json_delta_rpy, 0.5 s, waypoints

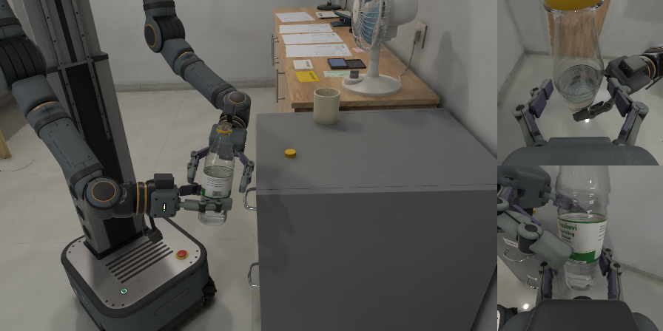R 556 3 59, 44 87 -23, 90 -42 11, 54. L 554 -2 96, 56 -77 -31, -77 -62 16, 95. Camera 1086 -399 536, -63 58 -52, 69 72 -4

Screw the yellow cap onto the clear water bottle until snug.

{"right": {"position": {"x": -0.2, "y": 0.4, "z": 0.6}, "grip": 0.42}, "left": {"position": {"x": -38.7, "y": 68.6, "z": 20.3}, "rotation": {"roll": 0.4, "pitch": 5.5, "yaw": 6.1}, "grip": 0.53}}
